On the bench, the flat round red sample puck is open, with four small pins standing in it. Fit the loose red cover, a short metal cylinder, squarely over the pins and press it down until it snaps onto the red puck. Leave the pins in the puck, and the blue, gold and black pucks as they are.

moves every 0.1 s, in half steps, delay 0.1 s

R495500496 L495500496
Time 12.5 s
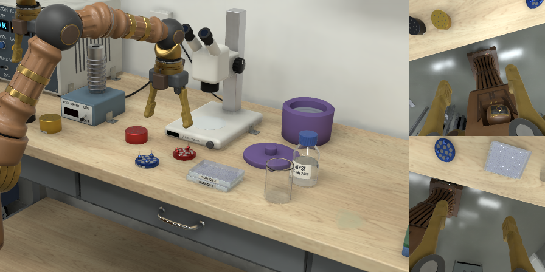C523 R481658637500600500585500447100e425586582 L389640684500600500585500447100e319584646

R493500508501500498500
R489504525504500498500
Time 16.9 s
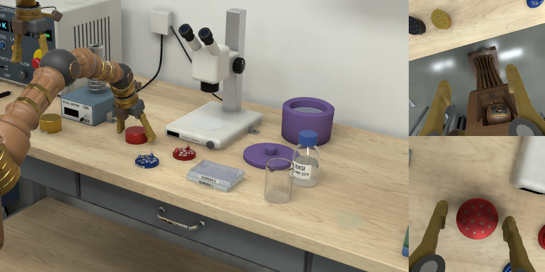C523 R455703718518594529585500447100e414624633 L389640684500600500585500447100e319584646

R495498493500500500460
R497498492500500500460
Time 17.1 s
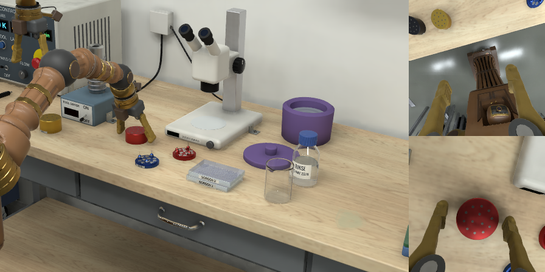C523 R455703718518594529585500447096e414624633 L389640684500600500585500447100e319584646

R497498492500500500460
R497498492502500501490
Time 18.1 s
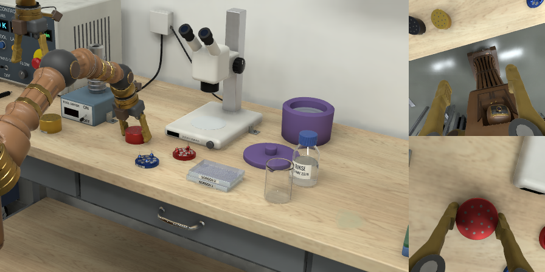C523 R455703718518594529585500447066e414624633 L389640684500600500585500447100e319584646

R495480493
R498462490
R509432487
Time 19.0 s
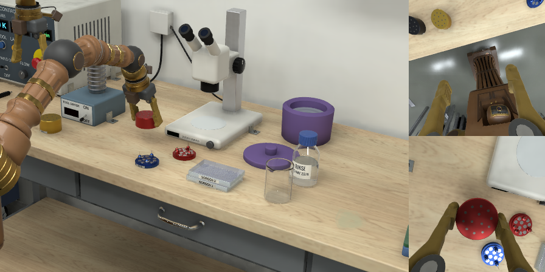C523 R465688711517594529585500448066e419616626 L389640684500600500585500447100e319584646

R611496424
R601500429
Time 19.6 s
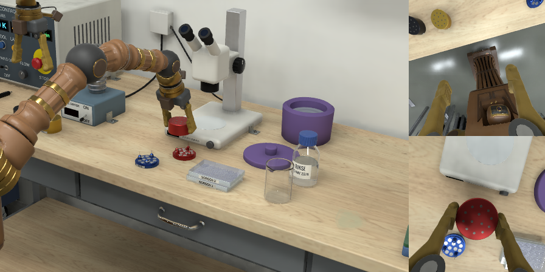C523 R488686698517594529585500447066e433616618 L389640684500600500585500447100e319584646

hold
hold
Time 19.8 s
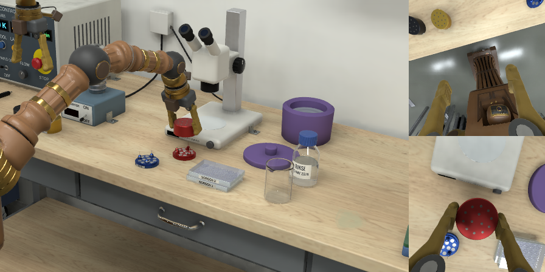C523 R492686695518594529585500447066e435616617 L389640684500600500585500447100e319584646

hold
hold
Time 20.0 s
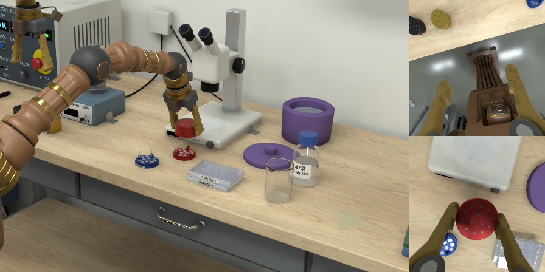C523 R493686694518594529585500447066e435616617 L389640684500600500585500447100e319584646

R495508485506500502500
R491520479512500505500
R490532475515500507500
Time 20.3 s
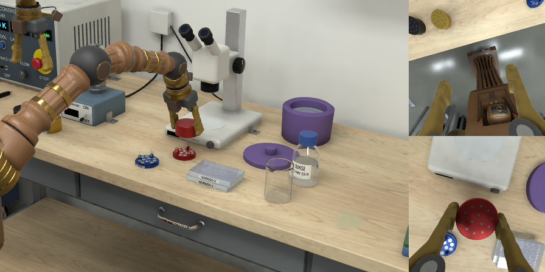C523 R493687694518594529585500447066e435616616 L389640684500600500585500447100e319584646

R488540477518500507500
R492540482
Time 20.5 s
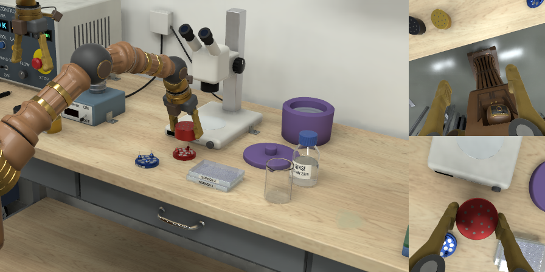C523 R492689693517593533585504447066e436614614 L389640684500600500585500447100e319584646

R494536489
R495528493
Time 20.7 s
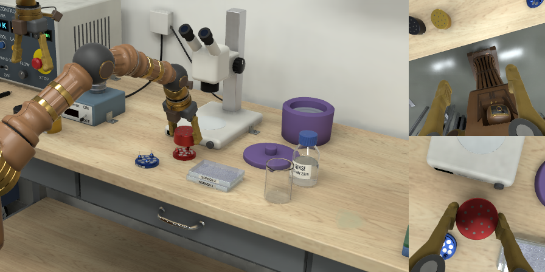C523 R492692692515592537585507447066e438614612 L389640684500600500585500447100e319584646

R495522496
R497514495
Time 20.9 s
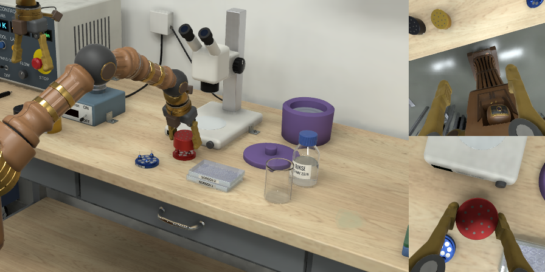C523 R492695691515592538585508447066e439614611 L389640684500600500585500447100e319584646

hold
hold
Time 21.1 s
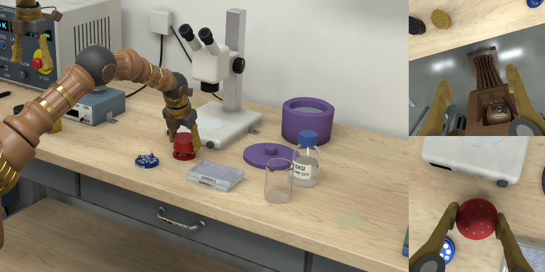C523 R492697691514592538585508447066e439615612 L389640684500600500585500447100e319584646

hold
hold
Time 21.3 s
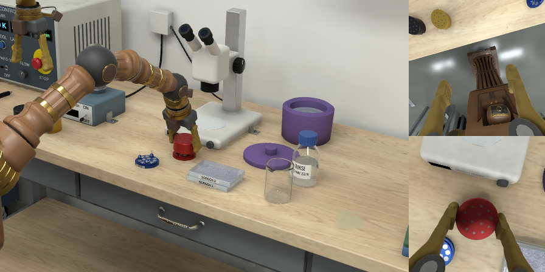C523 R492697691514592538585508447066e439615612 L389640684500600500585500447100e319584646

R497502495
R495508493
R495512493
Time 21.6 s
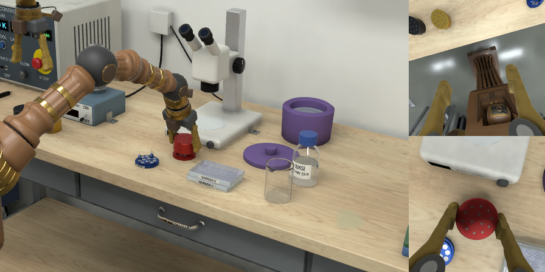C523 R492697691515591538585508447066e439615612 L389640684500600500585500447100e319584646

R497512495
R497510495
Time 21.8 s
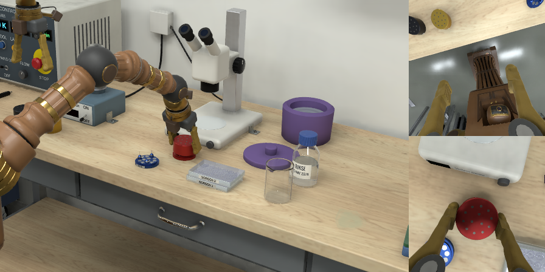C523 R492698691515591538585508447066e439615612 L389640684500600500585500447100e319584646

R497508495
R495504496
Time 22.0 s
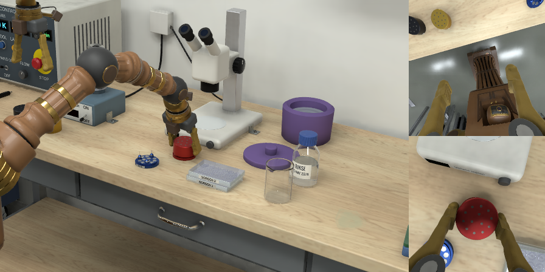C523 R492699691515592538585508447066e440616612 L389640684500600500585500447100e319584646

R496502499
R494500500
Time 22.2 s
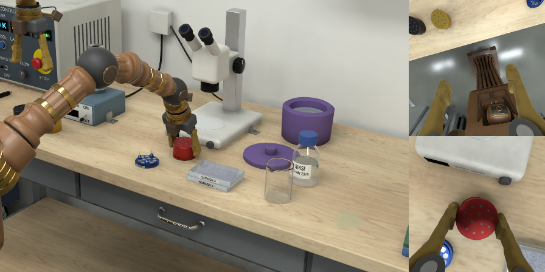C523 R492700691514592538585508447066e440616612 L389640684500600500585500447100e319584646

R493500502
R493500502496500499500
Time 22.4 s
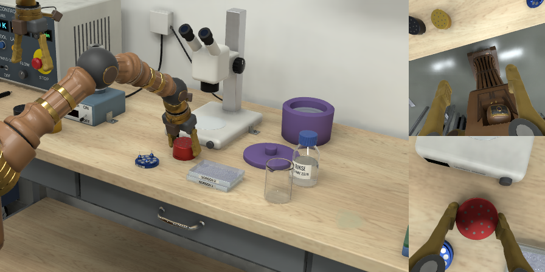C523 R491700692514592538585508447066e440616612 L389640684500600500585500447100e319584646

R493500502494500498500
R494502500491500495500
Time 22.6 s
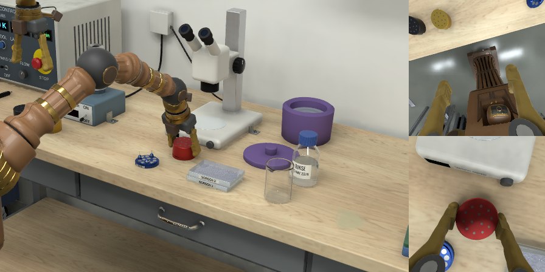C523 R491700692515592537585508447066e439617613 L389640684500600500585500447100e319584646

R494504500490500494500
R494508498487500494500
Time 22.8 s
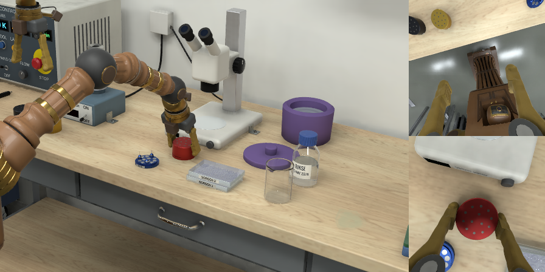C523 R491700692515592535585506447066e438617614 L389640684500600500585500447100e319584646

R494512498487500494500
R495516496
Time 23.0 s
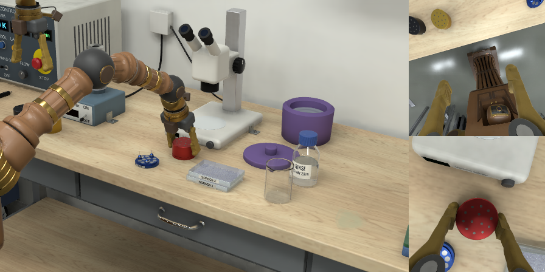C523 R491701693517593532585503447066e437618616 L389640684500600500585500447100e319584646

R495518496
hold
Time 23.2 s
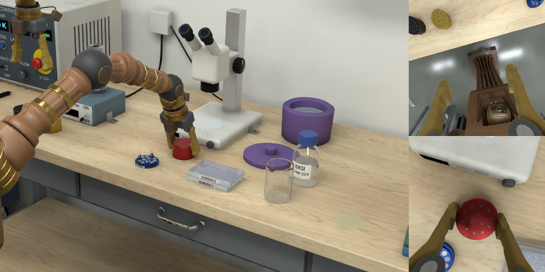C523 R491701693519594529585499447066e436619618 L389640684500600500585500447100e319584646

R495516496
R495506496
R497496495
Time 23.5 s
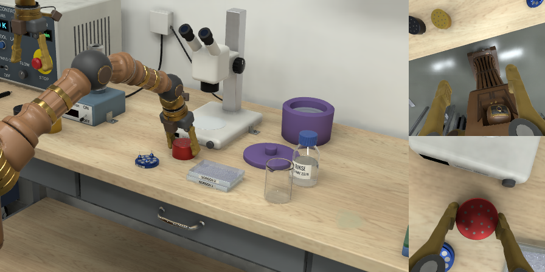C523 R491701693519594529585499447066e436619618 L389640684500600500585500447100e319584646

R495486493
R495480493
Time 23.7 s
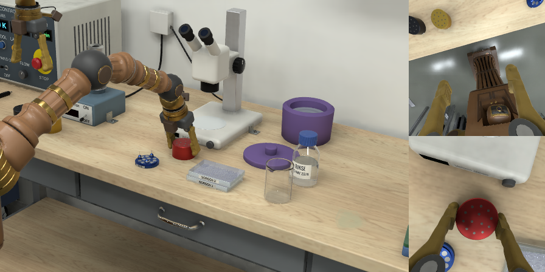C523 R491701693519594529585499447066e436619618 L389640684500600500585500447100e319584646

R495478493
hold
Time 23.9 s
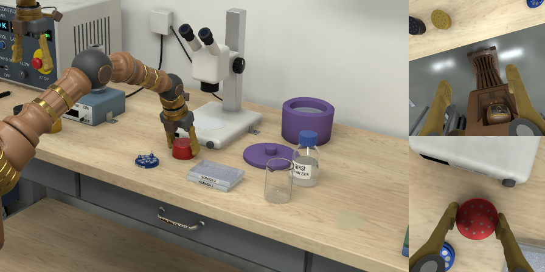C523 R491701693518594528585499447066e435619618 L389640684500600500585500447100e319584646

hold
hold
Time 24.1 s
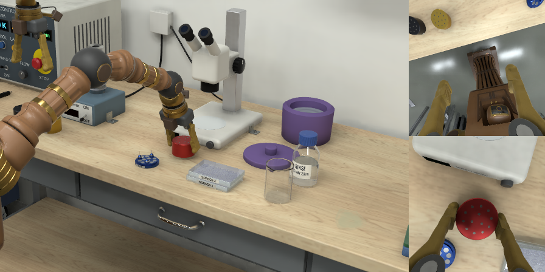C523 R491699693519594528585499447066e435618617 L389640684500600500585500447100e319584646

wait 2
R497506495
R497514495
